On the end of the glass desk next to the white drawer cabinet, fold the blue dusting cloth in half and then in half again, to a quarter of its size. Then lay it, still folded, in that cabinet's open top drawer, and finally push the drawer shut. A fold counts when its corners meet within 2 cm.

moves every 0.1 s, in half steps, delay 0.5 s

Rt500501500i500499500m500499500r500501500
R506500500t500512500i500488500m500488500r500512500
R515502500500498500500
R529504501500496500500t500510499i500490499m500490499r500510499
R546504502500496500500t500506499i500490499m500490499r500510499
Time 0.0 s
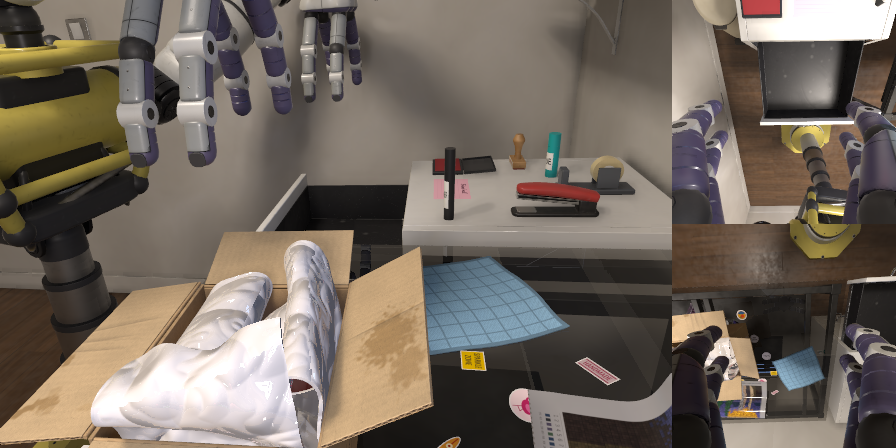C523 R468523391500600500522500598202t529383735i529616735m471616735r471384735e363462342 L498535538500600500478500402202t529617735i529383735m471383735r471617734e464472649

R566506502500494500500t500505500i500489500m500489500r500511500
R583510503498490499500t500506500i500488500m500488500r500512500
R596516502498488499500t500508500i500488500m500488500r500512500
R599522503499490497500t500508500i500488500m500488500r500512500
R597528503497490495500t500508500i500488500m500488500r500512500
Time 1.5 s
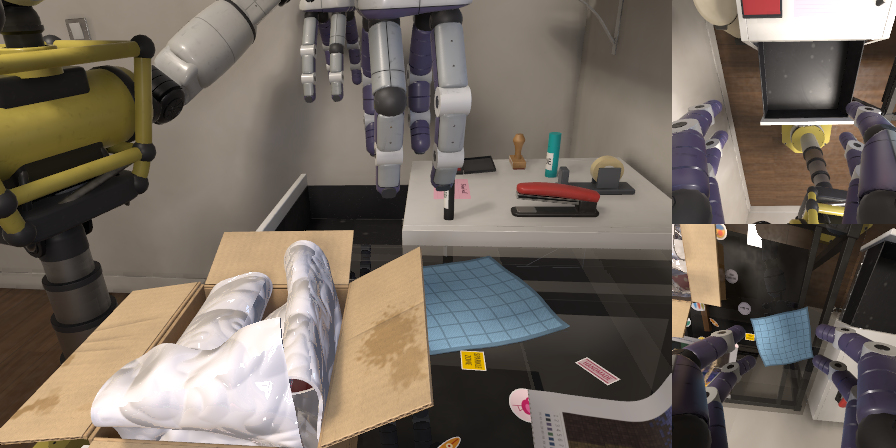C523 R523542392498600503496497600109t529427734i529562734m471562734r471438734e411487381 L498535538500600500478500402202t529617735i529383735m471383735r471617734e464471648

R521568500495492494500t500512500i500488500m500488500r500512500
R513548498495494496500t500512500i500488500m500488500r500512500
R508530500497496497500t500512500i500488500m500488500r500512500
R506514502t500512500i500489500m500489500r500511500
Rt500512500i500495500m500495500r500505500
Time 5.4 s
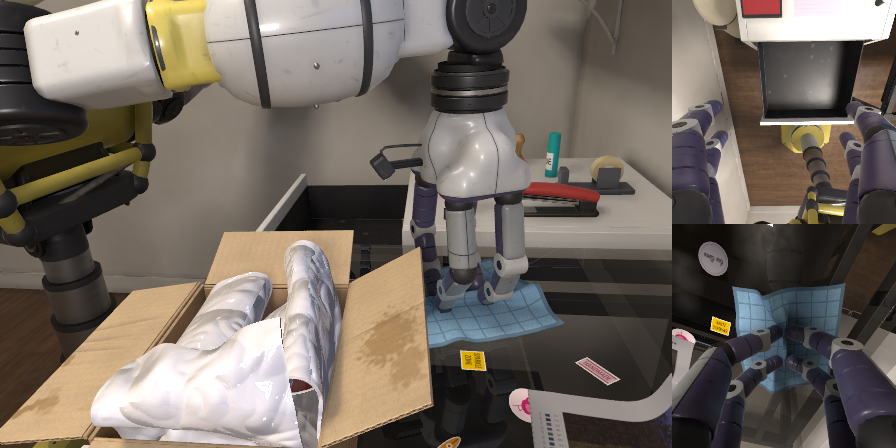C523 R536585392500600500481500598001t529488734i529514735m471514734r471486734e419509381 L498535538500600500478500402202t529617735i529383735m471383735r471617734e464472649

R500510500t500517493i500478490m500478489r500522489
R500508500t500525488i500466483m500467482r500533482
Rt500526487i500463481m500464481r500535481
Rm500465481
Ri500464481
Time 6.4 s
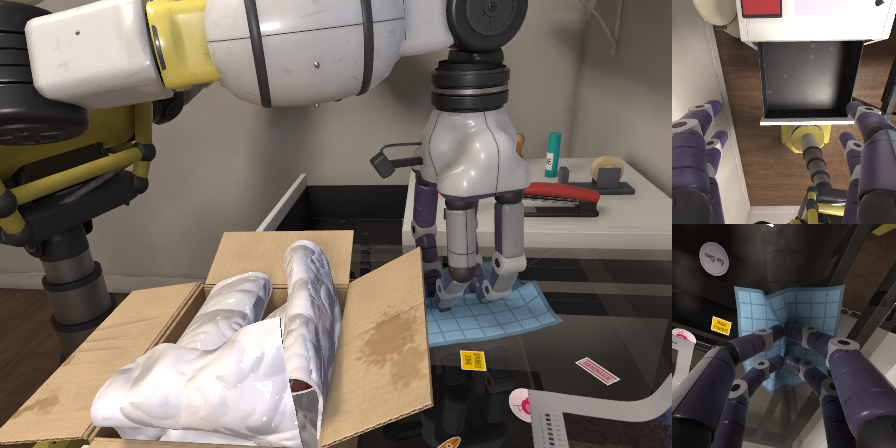C523 R536585392500600500481500598000t529489735i529513735m471512735r471489735e419509381 L498535538500600500478500402202t529617735i529383735m471383735r471617734e464472649

R500488500t500495497i500499496m500500496r500499496
R500492500t500482499i500515499m500516499r500483499
Rt500481500i500519500m500519500r500480500
Rm500517502r500483502
Rt500496501i500506501m500507501r500493501
Rm500501500r500499500
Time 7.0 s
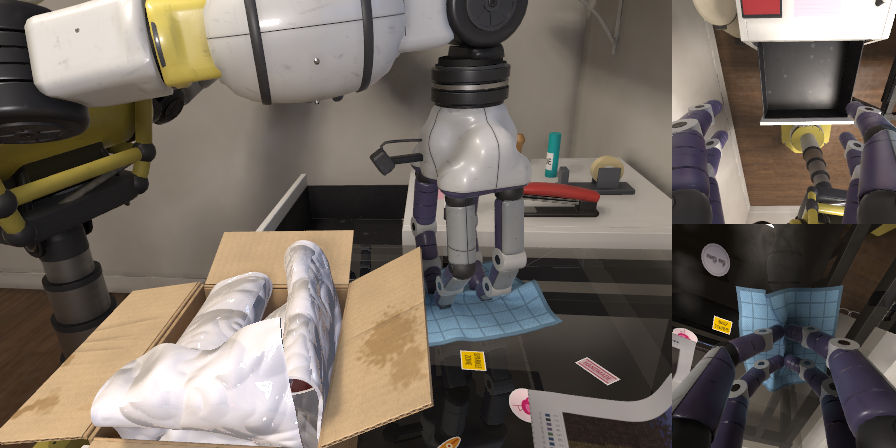C523 R536583392500600500481500598000t529488735i529513735m471512735r471489735e419508382 L498535538500600500478500402202t529617735i529383735m471383735r471617734e464472649

Rt500501500
Rm500499500
hold
hold
R500504500
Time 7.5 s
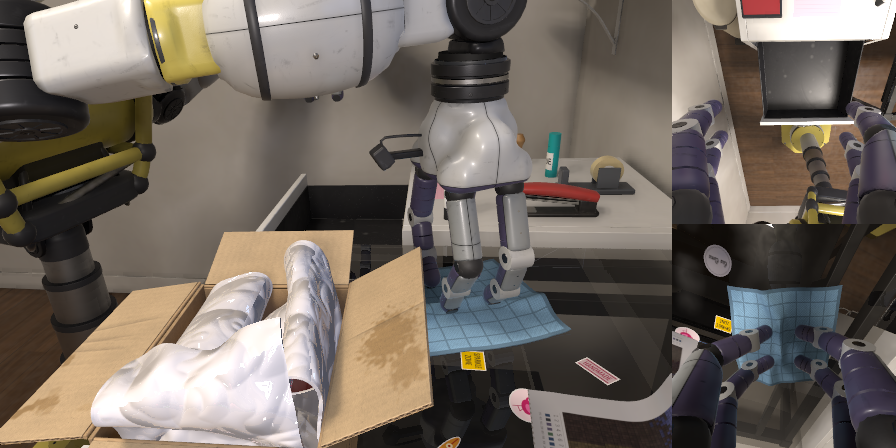C523 R536582392500600500481500598036t529469735i529531735m471531734r471469734e419508382 L498535538500600500478500402202t529617735i529383735m471383735r471617734e464472649

R500508500
R500510500
R500508500
R500508500
R501508498
R500508500
R500506500t500505500i500495500m500496500r500504500
hold
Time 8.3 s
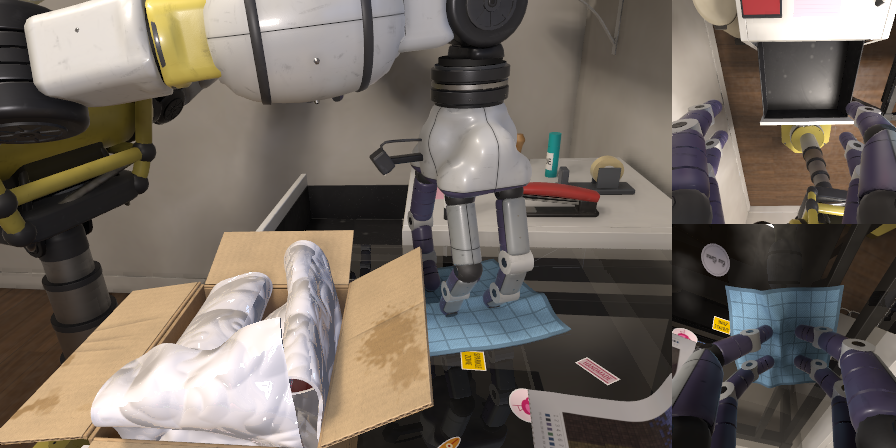C523 R536584392500600500481500598035t529470734i529531735m471530734r471470734e419508381 L498535538500600500478500402202t529617735i529383735m471383735r471617734e464472649

R500506500t500505500i500495500m500496500r500504500
Rt500504500i500495500m500496500r500504500
R500508500t500504500i500496500m500496500r500504500
Rt500504500i500496500m500496500r500504500
Rt500504501i500496501m500496501r500504501
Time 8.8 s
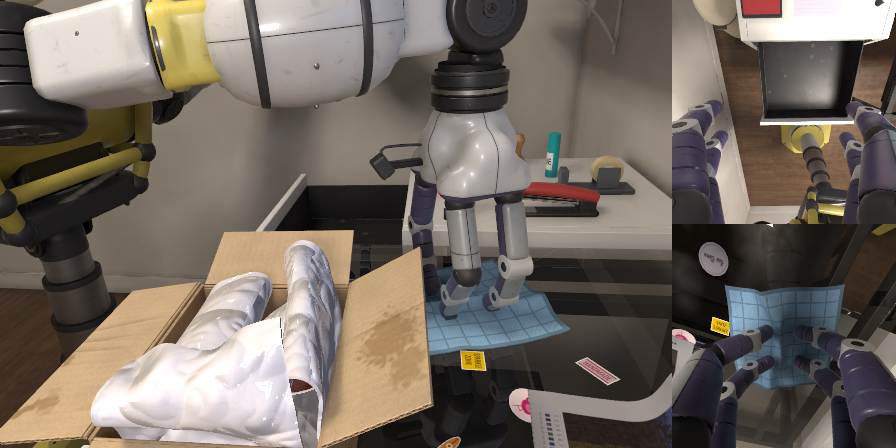C523 R536585392500600500481500598029t529473734i529528734m471528734r471472734e419509381 L498535538500600500478500402202t529617735i529383735m471383735r471617734e464472649

Rt500504501i500496501m500496501r500503501
Rt500504500i500496500m500496500r500504500
R501508503t500505500i500495500m500495500r500505500
Rt500505500i500495500m500495500r500505500
R500506500t500504500i500496500m500496500r500504500
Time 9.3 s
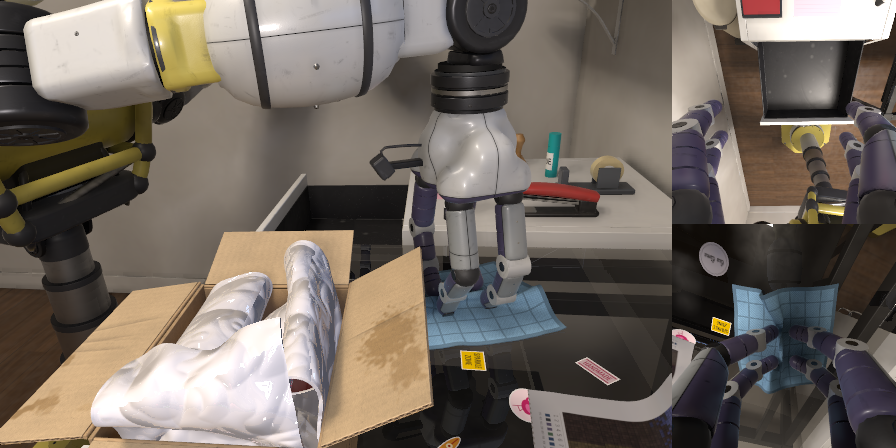C523 R536585391500600500481500598013t529481734i529520734m471521734r471478734e419509381 L498535538500600500478500402202t529617735i529383735m471383735r471617734e464472649

Rt500504500i500495500m500496500r500504500
Rt500505500m500495500r500505500
Rt500500499i500499499
Rt500500499m500494500r500506500
Rt500503499i500497499m500498499r500502499
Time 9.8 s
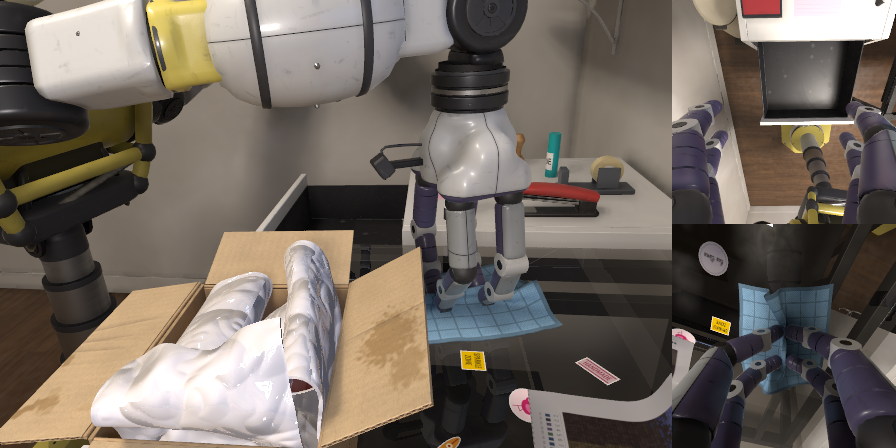C523 R536585392500600500481500598001t529488735i529514735m471514734r471485734e419509381 L498535538500600500478500402202t529617735i529383735m471383735r471617734e464472649

R500508500t500511496i500485495m500486494r500514494
Rt500519492i500473488m500474487r500526487
Rt500525487i500465481m500465481r500535481
Ri500465482
hold
